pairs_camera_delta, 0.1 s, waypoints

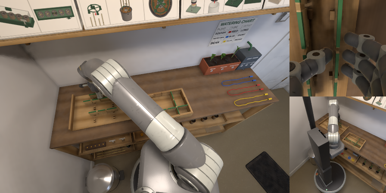R -332 -29 995, -3 43 90, -20 -89 42, 14, tips 0 -20 176, 30 18 178, 0 17 178, -30 17 178. Base. Head 5 58. Camera 885, 0 -53 -85

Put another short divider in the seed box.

position x=+0 y=+0 z=+0 rotation rx=+0.0 ry=-0.3 rz=-0.4 grip=-7 thumb thumb_x=+0 thumb_y=+5 thumb_z=+0 index index_x=+0 index_y=-6 index_z=-1 middle middle_x=+0 middle_y=-5 middle_z=+0 ring ring_x=+0 ring_y=-5 ring_z=+0 | base forward=+0 left=+0 turn_left=+0.0 | head pan=+1.0 tilt=+0.0
